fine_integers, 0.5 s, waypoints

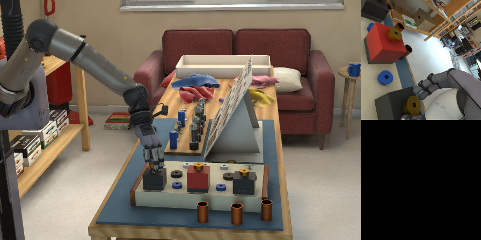R 535 -300 115, 0 -1 -100, 48 -88 1, 34, tips 12 15 105, 20 62 105, 5 63 106, -8 34 53. Base. Camera 800 -1706 718, -13 94 -31, 99 12 -3
53511,-30009,11496,30309,7771,-113,3436,1198,1550,10465,1970,6200,10517,496,6290,10562,-832,3398,5273,0,0,0

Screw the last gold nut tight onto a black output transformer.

53427,-29865,11403,22300,21985,-22,3418,1295,1569,10466,1969,6257,10516,482,6290,10565,-832,3380,5544,10,-18,0
